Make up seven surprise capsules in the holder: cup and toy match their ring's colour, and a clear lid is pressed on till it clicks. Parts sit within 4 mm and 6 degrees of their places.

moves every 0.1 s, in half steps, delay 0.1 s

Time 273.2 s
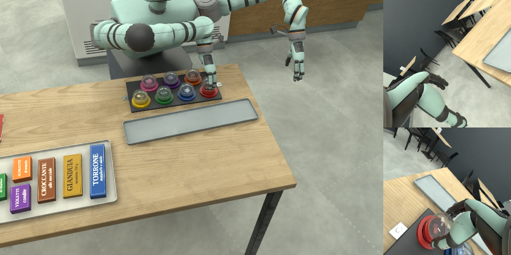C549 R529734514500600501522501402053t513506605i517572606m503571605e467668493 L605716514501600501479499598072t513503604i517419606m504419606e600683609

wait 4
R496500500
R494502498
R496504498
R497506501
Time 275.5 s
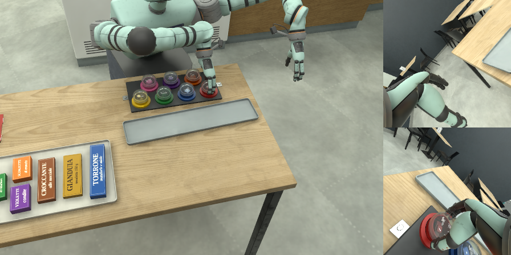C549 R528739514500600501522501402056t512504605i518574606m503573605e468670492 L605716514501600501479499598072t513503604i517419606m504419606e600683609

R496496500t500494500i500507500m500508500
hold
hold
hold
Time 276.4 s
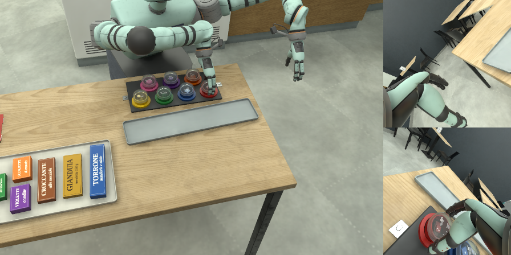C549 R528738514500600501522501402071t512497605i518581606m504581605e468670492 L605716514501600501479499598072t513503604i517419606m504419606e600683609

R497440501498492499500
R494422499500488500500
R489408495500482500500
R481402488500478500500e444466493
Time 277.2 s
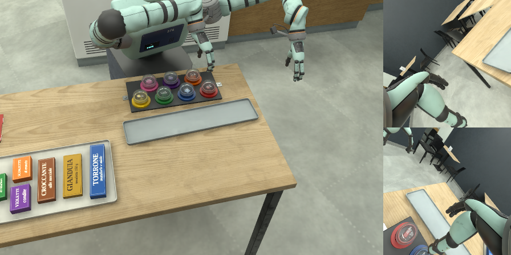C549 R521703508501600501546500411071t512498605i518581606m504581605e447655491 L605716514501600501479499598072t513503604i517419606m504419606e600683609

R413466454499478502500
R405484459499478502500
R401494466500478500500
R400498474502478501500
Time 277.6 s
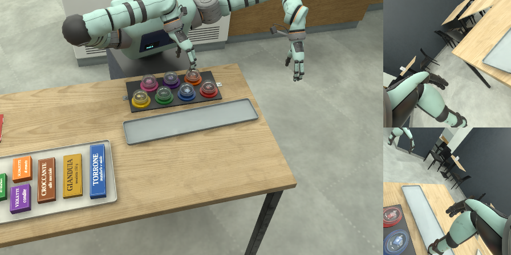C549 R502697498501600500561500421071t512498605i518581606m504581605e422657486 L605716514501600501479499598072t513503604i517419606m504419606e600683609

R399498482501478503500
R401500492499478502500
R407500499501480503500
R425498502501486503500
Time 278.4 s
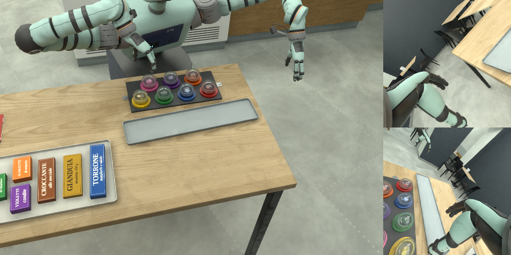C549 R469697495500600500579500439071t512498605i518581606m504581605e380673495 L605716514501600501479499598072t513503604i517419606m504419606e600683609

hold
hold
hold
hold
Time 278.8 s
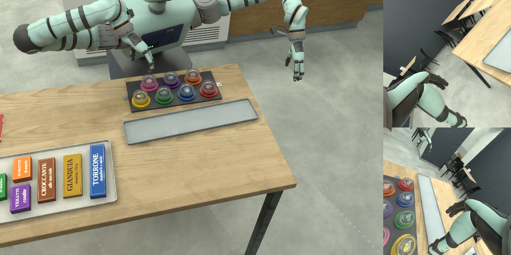C549 R468697495500600501579500439071t512498605i518581606m504581605e378674496 L605716514501600501479499598072t513503604i517419606m504419606e600683609

hold
hold
hold
hold
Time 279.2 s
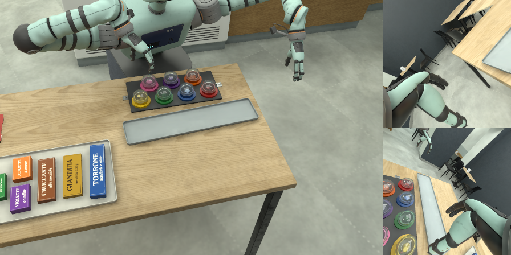C549 R468697495500600501579500439071t512498605i518581606m504581605e378674496 L605716514501600501479499598072t513503604i517419606m504419606e600683609

hold
hold
hold
hold
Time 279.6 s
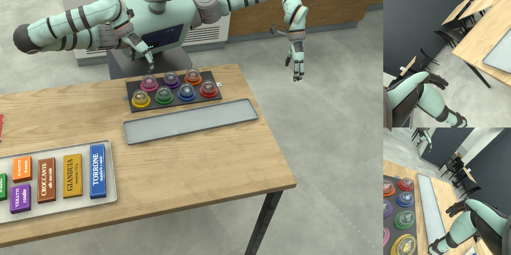C549 R468697495500600501579500439071t512498605i518581606m504581605e378674496 L605716514501600501479499598072t513503604i517419606m504419606e600683609

done
